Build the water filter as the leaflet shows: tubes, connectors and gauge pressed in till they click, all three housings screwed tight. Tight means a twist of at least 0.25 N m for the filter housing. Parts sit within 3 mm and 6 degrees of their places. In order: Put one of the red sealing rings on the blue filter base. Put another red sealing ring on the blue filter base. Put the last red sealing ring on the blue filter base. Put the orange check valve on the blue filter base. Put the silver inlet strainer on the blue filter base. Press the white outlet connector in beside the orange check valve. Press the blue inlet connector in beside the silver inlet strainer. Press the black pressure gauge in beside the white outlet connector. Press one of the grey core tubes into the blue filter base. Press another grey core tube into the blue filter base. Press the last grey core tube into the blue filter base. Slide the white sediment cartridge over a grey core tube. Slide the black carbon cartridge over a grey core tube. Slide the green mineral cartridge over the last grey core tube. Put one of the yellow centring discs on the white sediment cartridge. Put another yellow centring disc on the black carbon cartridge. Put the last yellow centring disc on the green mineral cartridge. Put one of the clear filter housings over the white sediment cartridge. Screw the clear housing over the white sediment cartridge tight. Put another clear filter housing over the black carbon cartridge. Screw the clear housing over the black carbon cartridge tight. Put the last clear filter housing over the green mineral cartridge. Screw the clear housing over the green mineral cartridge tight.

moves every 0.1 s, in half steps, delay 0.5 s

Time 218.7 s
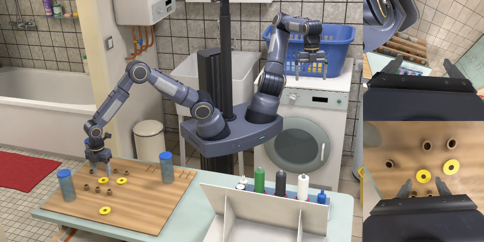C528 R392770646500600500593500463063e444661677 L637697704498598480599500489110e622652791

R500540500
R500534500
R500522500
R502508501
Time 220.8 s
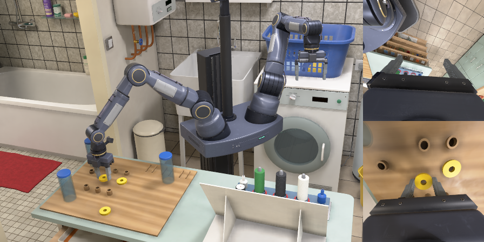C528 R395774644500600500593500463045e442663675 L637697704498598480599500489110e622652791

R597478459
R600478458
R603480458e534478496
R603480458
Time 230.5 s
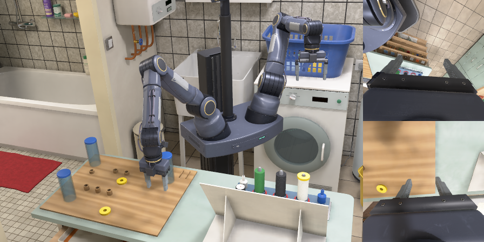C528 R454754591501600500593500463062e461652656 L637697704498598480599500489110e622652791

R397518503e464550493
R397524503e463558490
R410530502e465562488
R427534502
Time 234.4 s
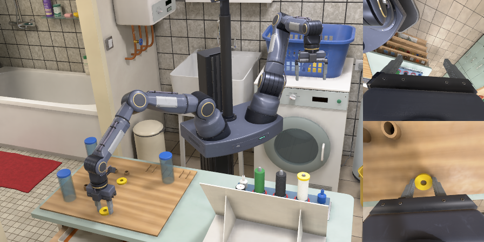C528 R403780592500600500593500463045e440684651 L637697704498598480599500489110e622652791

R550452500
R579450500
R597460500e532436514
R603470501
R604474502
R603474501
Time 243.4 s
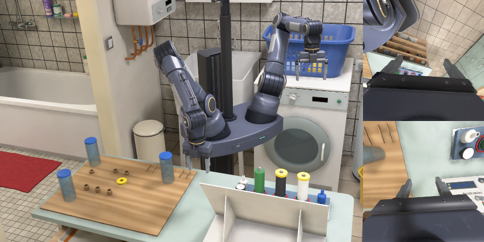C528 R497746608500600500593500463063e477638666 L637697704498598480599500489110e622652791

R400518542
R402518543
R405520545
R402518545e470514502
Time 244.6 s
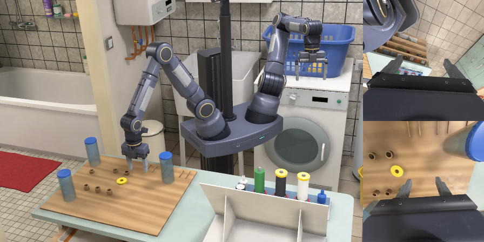C528 R434758633500600500593500463063e468641671 L637697704498598480599500489110e622652791

R498516503
R502508501
R502502501
hold
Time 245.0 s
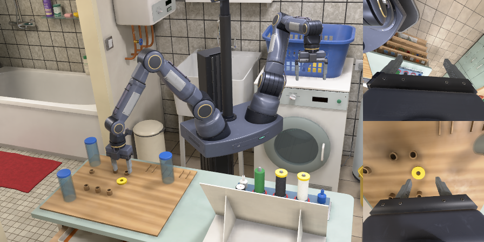C528 R415765642501600500593499463063e458648671 L637697704498598480599500489110e622652791

hold
hold
hold
R503498499
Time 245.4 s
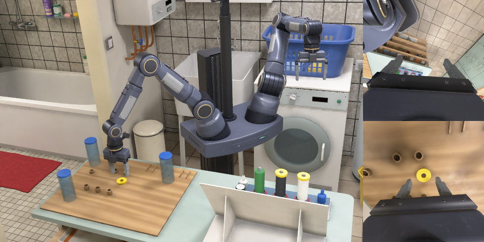C528 R413770643500600500593500463063e455651670 L637697704498598480599500489110e622652791

R506498499
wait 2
R500500500
R500502500
R499508502
R499518502
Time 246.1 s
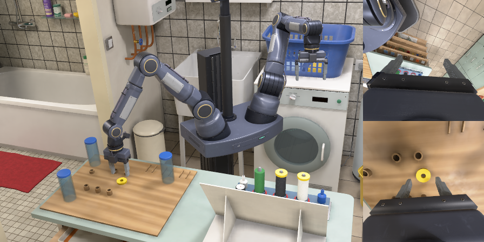C528 R414770643500600500593500463063e455651670 L637697704498598480599500489110e622652791

R499534502
R499544502
R501536503
R502524501
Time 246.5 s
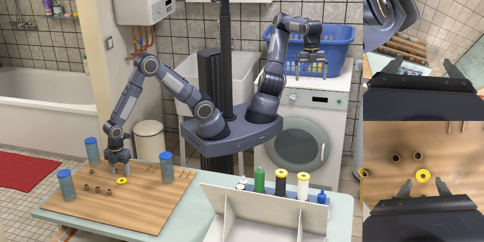C528 R413770643500600500593500463063e455651670 L637697704498598480599500489110e622652791

hold
R500502500
hold
hold
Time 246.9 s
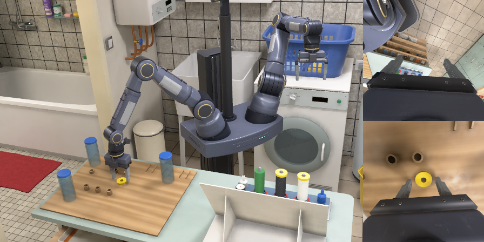C528 R413778643500600500593500463063e451655669 L637697704498598480599500489110e622652791

R502498501500500500474
hold
hold
hold
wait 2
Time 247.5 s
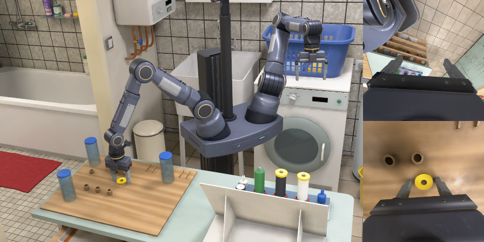C528 R413780643500600500593500463063e450657668 L637697704498598480599500489110e622652791

R502496501
R503484499
R509470497
R534456484
R562452472e545458504
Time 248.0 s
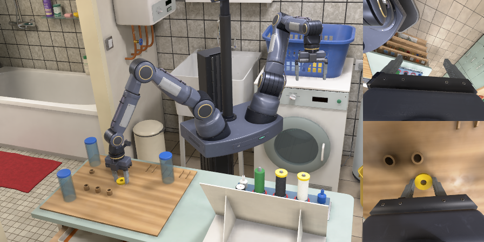C528 R413780643500600500593500463045e450657668 L637697704498598480599500489110e622652791

R582456463
R590466459
R594472452
R590474452
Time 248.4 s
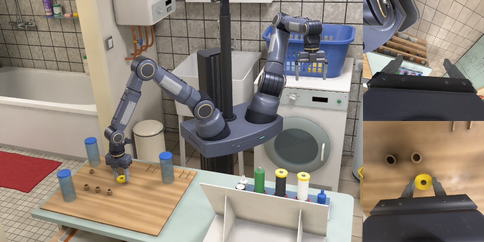C528 R416774642500600500593500463045e454652668 L637697704498598480599500489110e622652791

R592472453
R594472452
R595472455
R594472460
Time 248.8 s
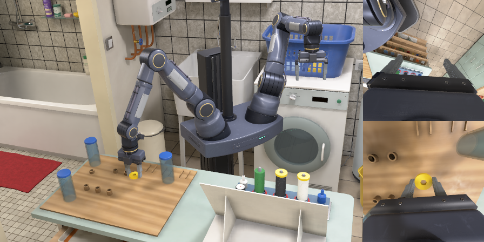C528 R433767634499600500593501463045e463645668 L637697704498598480599500489110e622652791

R597472463
R600472466
R603472465
R600472468
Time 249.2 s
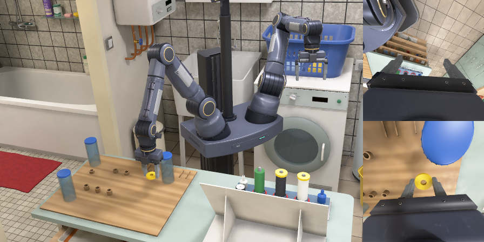C528 R456760622500600500593501463045e473640667 L637697704498598480599500489110e622652791

R598472472
R600470473
R602470474
R598474479e499510473
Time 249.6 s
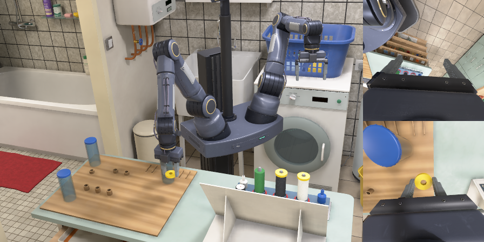C528 R478754614500600500593501463045e477638667 L637697704498598480599500489110e622652791

R599474485
R599472489
R605470491
R605472491
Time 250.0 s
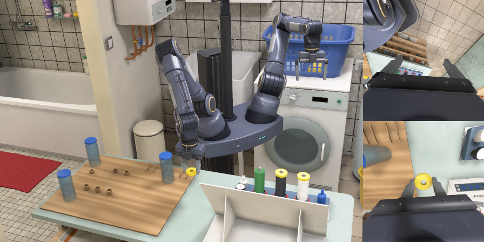C528 R498748609500600500593501463045e479638665 L637697704498598480599500489110e622652791

R607476492
R607478492
R607478492
R600482495e543522447
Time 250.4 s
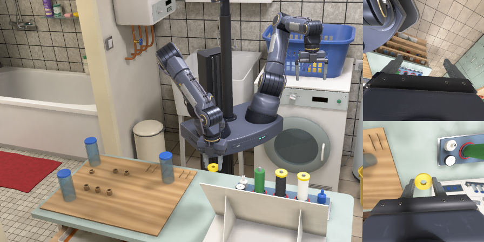C528 R520742606500600500593500463045e480640658 L637697704498598480599500489110e622652791

R590492498e545524451
R578504499e545524458
R547514498
R520520499
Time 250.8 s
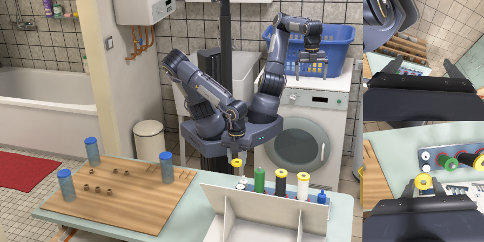C528 R546736603500600500593501463045e489645644 L637697704498598480599500489110e622652791

R503514499
R497506501
R497502501
hold
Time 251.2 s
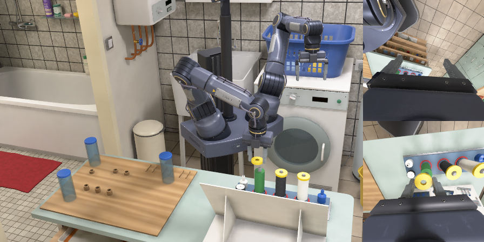C528 R562737603500600500593501463045e496649636 L638697704498598480599500489110e622652791

hold
hold
hold
hold
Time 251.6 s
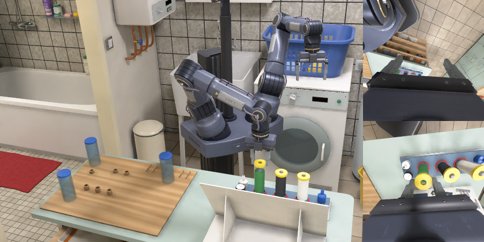C528 R563739602500600500593500463045e499650634 L637697704498598480599500489110e622652791

R496498502
R495498504
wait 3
R500508500
R498516499
R497522501
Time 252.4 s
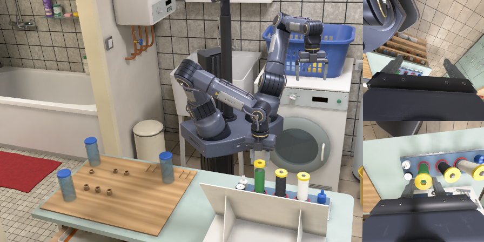C528 R563739602500600500593500463045e498650634 L638697704498598480599500489110e622652791

R497524501
R500522500
R500518500
R499510502
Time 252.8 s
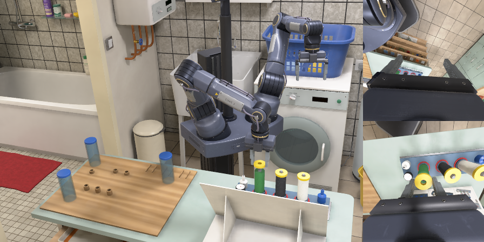C528 R563741602500600500593500463045e499651633 L638697704498598480599500489110e622652791

hold
hold
R499500502500500500518
hold
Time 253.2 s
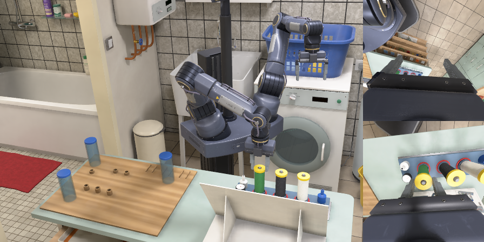C528 R563746602500600500593500463045e500653631 L638697704498598480599500489110e622652791

hold
hold
hold
hold
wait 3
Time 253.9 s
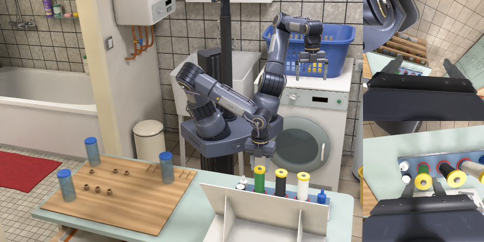C528 R563746602500600500593500463049e500653632 L637697704498598480599500489110e622652791

hold
R499484502
R496468502
R487454506500496500500
R471452512500492500511
R448462523500484500500e455474542
R425480534500476500500e444472554
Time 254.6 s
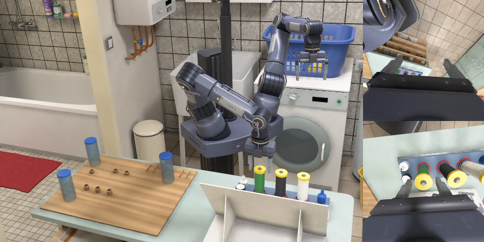C528 R563746602500600500593500463063e500652632 L638697704498598480599500489110e622652791

R407490539500470500500e442468569
R400494542500468500500
R396498544500468500500
R399502543502470501500
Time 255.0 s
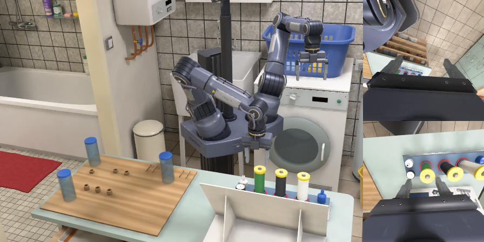C528 R559737603500600500594500467063e496648637 L638697704498598480599500489110e622652791

R398502545502468501500
R399500543500468500500
R400500542500468500500
R400502542502468501500
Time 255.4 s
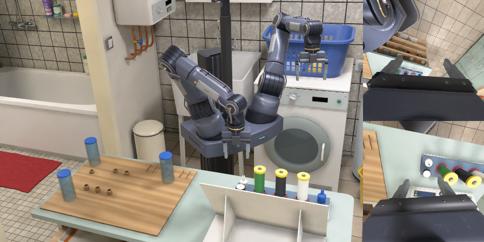C528 R539735612501600499599499489074e484641652 L637697704498598480599500489110e622652791

R400500542501468503500
R398498540499468502500
R398500540500468500500
R401502540502468501500
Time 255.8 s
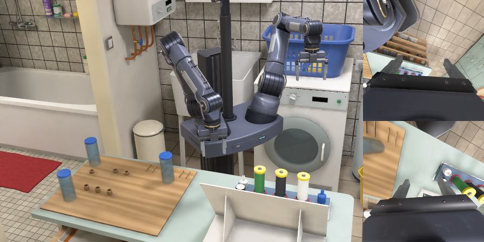C528 R516736621501600500599499513074e483634675 L637697704498598480599500489110e622652791

R402504543502468501500
R403506541501468503500
R416514533501472503500
R437524523502478501500
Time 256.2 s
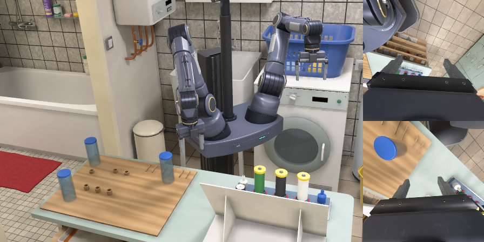C528 R491736631501600499592499539074e492630694 L637697705498598480599500489110e622652791

R463528512502488501500
R485526504
R497518501
R500508500
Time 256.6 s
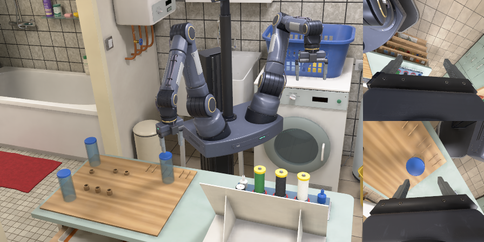C528 R473737639501600499582500557074e494630696 L637697705498598480599500489110e622652791

R502504501
hold
hold
hold
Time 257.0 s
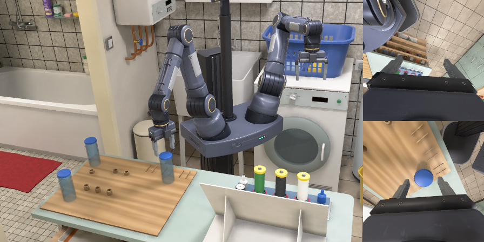C528 R466743641500600500578500563074e491630691 L637697704498598480599500489110e622652791

hold
hold
R501500498
hold
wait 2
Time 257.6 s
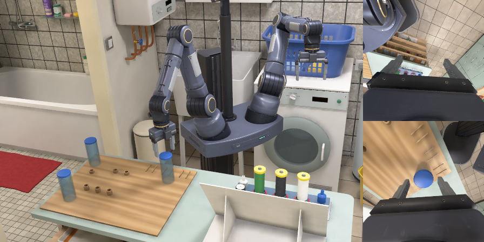C528 R466743641500600500578500563074e491630691 L637697704498598480599500489110e622652791

R500510500
R500524500
R500538500
R498546499
R498540499
R500526500
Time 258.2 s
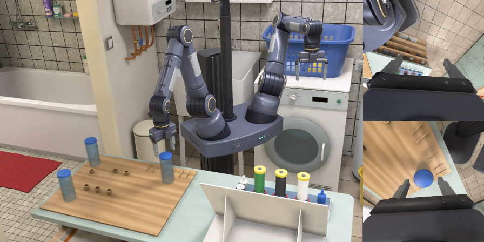C528 R466744641500600500578500563074e491630690 L637697704498598480599500489110e622652791

R502512501
hold
hold
hold
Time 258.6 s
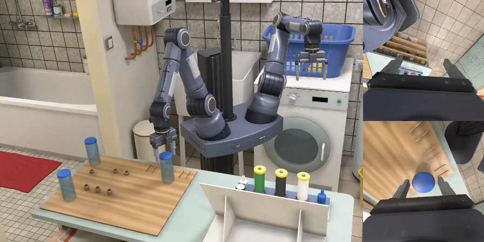C528 R466751641500600500578500563074e487631684 L637697704498598480599500489110e622652791

R500500500500498500473
hold
hold
hold
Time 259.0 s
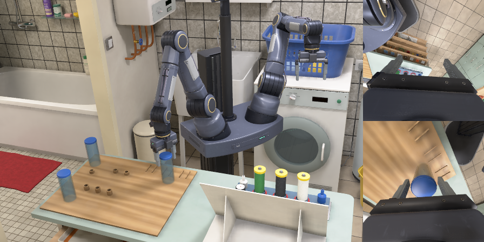C528 R467755641500600500578500563074e486632681 L637697704498598480599500489110e622652791

hold
hold
R498492499
R498478499
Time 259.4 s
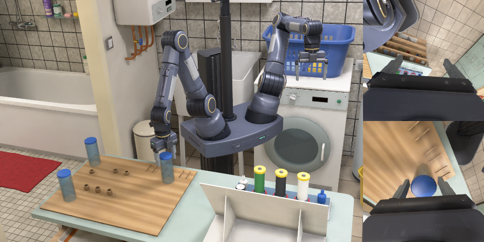C528 R467755641500600500577500563067e486632681 L637697704498598480599500489110e622652791

R501454498
R507426497500498500500
R521412494500492500500
R536408486500484500500e536494565
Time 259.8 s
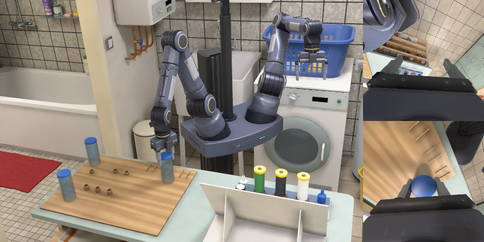C528 R466754641500600500577500563057e486632681 L637697704498598480599500489110e622652791

R552422477500476500500
R568436471500470500500
R577454467498466499500
R580470467499464497500
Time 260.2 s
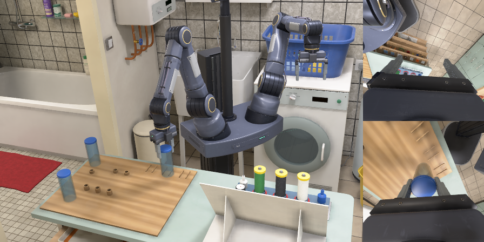C528 R467743640500600500576500564057e490630689 L637697704498598480599500489110e622652791

R583480466501462498500
R581484465501464498500
R583486466500464500500
R582486468498464499500
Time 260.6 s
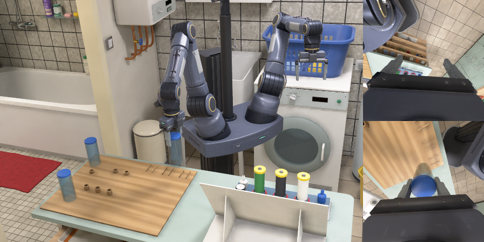C528 R482726634499600500560501580057e494630702 L637697704498598480599500489110e622652791

R580486467498464499500
R583482466501464498500
R580482467501464498500
R580482467498464499500
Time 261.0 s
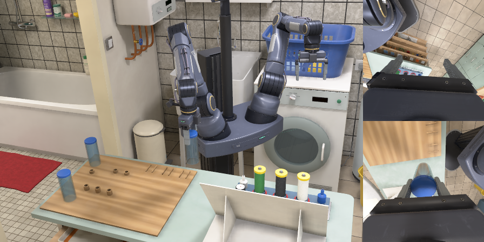C528 R498722627500600500538500592057e490630699 L637697704498598480599500489110e622652791

R578482466498464499500
R579482468500464500500
R580482470500464500500
R578484470500466500500
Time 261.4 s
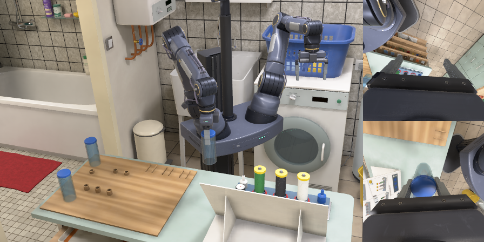C528 R516719620500600500512500599057e485631688 L637697704498598480599500489110e622652791

R579484468501466498500
R580482470499464497500e524530417
R583482469498464499500
R583482469498464499500
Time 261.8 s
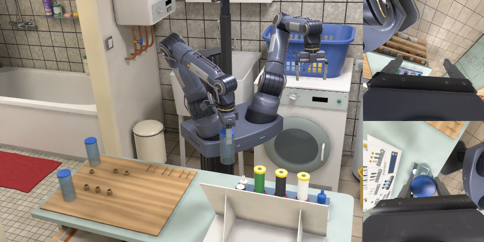C528 R536714612499600500480500598057e484635666 L637697704498598480599500489110e622652791

R583484469500464500500
R579484468500464500500
R577484467498464499500
R576484469498466499500
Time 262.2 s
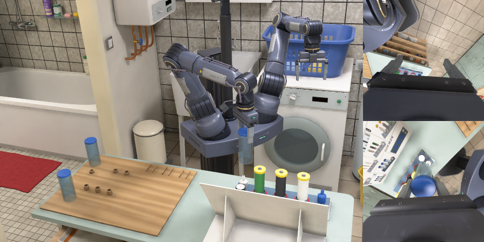C528 R554711605500600500455500589057e490642648 L637697704498598480599500489110e622652791

R578484470498464499500
R579484468498464499500
R579490468498464499500
R578498470500464500500
